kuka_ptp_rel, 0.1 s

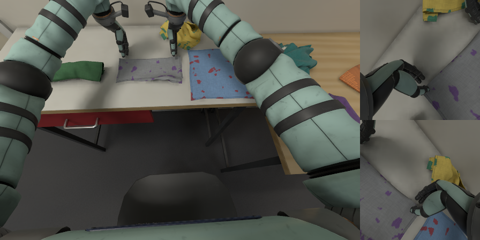R joints 96 14 -43 41 92 -115 77, 648 -9 878, -46 0 -89, 89 -1 -46, 18, tips 13 23 105, 17 54 106, 3 55 105. L joints 83 37 -39 61 101 -121 72, 649 183 877, -46 0 -89, -89 1 46, 17, tips 13 -25 105, 18 -54 105, 4 -55 105. Torso joints 155. Base. Head -3 52. Camera 191 -3 1243, 41 -4 -91, -6 -100 2

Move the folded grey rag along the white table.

R: PTP_REL {A1 0.31, A2 0.22, A3 -0.36, A4 0.56, A5 -1.14, A6 0.81, A7 -0.10}
R: GRIP(21.9)
R: SET_thumb({thumb_x -0.1, thumb_y 3.0, thumb_z -0.1})
R: SET_index({index_x 0.1, index_y -3.4, index_z 0.1})
R: SET_middle({middle_x 0.0, middle_y -3.3, middle_z 0.0})
L: PTP_REL {A1 -0.22, A2 0.48, A3 0.50, A4 1.17, A5 -1.60, A6 1.66, A7 -0.59}
L: GRIP(22.7)
L: SET_thumb({thumb_x 0.0, thumb_y -3.3, thumb_z 0.1})
L: SET_index({index_x -0.1, index_y 2.9, index_z 0.2})
L: SET_middle({middle_x -0.3, middle_y 3.9, middle_z 0.3})
